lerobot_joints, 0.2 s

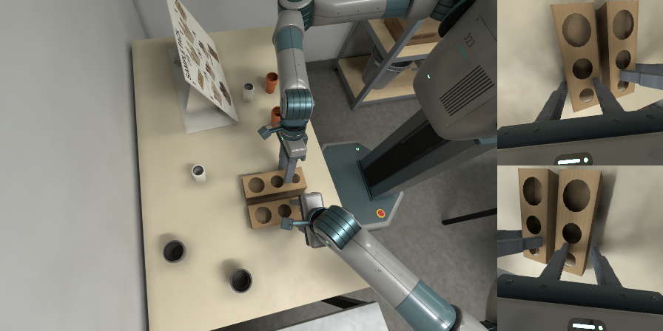R joints 78 15 -88 98 -99 72 -100, 558 100 39, -1 33 -95, 4 -94 -33, 50. L joints 73 56 -81 112 -91 72 -124, 552 234 37, 1 -32 -95, 4 -94 33, 57. Torso joints 660. Camera 765 365 779, -12 -38 -92, -99 15 6
{"right_j1.pos": 78.3, "right_j2.pos": 14.5, "right_j3.pos": -88.1, "right_j4.pos": 97.9, "right_j5.pos": -98.8, "right_j6.pos": 71.6, "right_j7.pos": -99.7, "right_grip.pos": 39, "left_j1.pos": 72.9, "left_j2.pos": 55.7, "left_j3.pos": -81.4, "left_j4.pos": 111.8, "left_j5.pos": -90.7, "left_j6.pos": 72.3, "left_j7.pos": -124.1, "left_grip.pos": 44, "t1.pos": 659.6}

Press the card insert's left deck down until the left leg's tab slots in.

{"right_j1.pos": 78.1, "right_j2.pos": 14.4, "right_j3.pos": -88.3, "right_j4.pos": 97.6, "right_j5.pos": -98.8, "right_j6.pos": 71.6, "right_j7.pos": -99.8, "right_grip.pos": 39, "left_j1.pos": 72.9, "left_j2.pos": 55.1, "left_j3.pos": -81.5, "left_j4.pos": 111.8, "left_j5.pos": -91.0, "left_j6.pos": 72.4, "left_j7.pos": -123.5, "left_grip.pos": 44, "t1.pos": 659.3}
